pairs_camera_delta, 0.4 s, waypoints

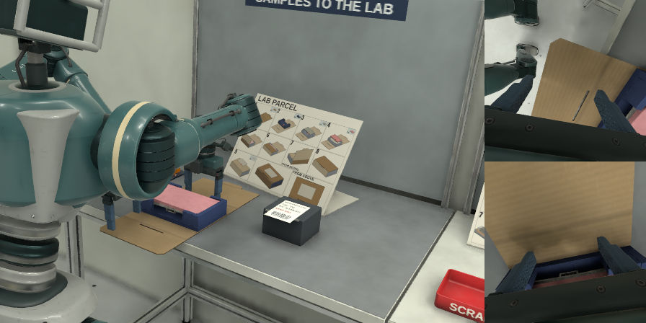R -118 94 1569, -6 94 34, 84 23 -49, 95. L -306 143 1372, -2 93 38, 44 -33 83, 95. Base. Camera 665, 6 -94 -34

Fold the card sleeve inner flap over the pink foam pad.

R: position x=-9 y=+18 z=+1 rotation rx=-0.1 ry=-0.1 rz=+0.0 | L: position x=+0 y=+23 z=+9 rotation rx=+1.1 ry=+0.3 rz=-0.7 | base forward=+0 left=+0 turn_left=+0.0
